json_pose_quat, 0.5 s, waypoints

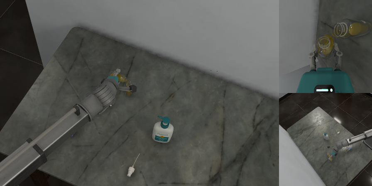R 1019 -291 76, 86 7 -51, -48 -27 -84, 35. Camera 210 -633 1379, 50 15 -85, 38 -92 7
{"arm": {"position": [1.019, -0.291, 0.076], "rotation": [0.322, -0.702, 0.512, -0.376], "gripper": 0.035}}

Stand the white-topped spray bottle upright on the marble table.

{"arm": {"position": [1.017, -0.275, 0.068], "rotation": [0.252, -0.734, 0.487, -0.400], "gripper": 0.025}}
